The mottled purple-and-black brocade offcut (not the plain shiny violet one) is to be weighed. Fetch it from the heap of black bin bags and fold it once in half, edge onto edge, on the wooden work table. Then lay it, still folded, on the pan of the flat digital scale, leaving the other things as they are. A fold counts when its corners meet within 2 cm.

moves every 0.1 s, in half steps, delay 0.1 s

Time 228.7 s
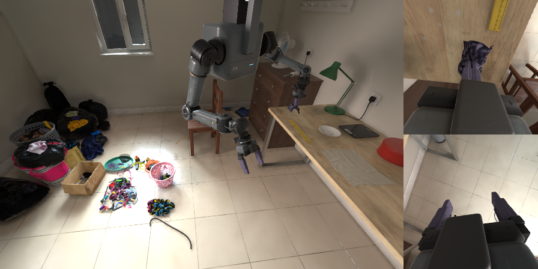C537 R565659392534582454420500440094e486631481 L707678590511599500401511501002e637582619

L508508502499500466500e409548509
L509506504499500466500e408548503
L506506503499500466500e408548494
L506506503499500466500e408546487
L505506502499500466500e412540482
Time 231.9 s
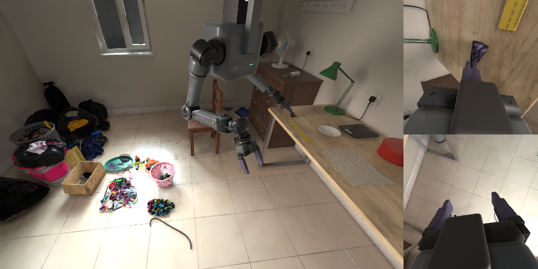C537 R565659392534582454420500440094e486630481 L700691592575566499434575500002e586603610

L497502499
hold
hold
L492504502500500504500
L485510502500500509500
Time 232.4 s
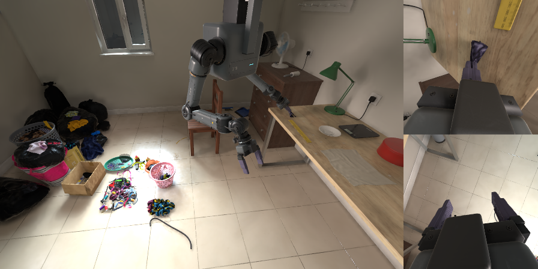C537 R565659392534582454420500440094e486630481 L698692592574568499432574500002e586603610

L478514501500500512500
L474518498501500513500
L472520499500500516500
L470522500500500521500
L470520500499500523500
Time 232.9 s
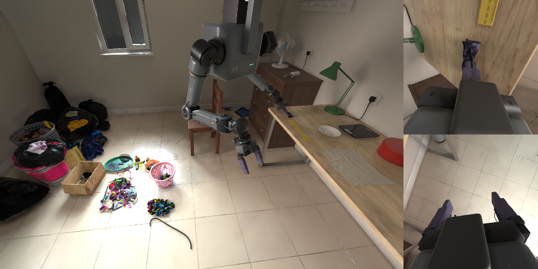C537 R565659392534582454420500440094e486630481 L691697592563578500422563501002e586601612

L470520500499500523500
L475516500500500521500
L479512500500500516500
L488506500
hold
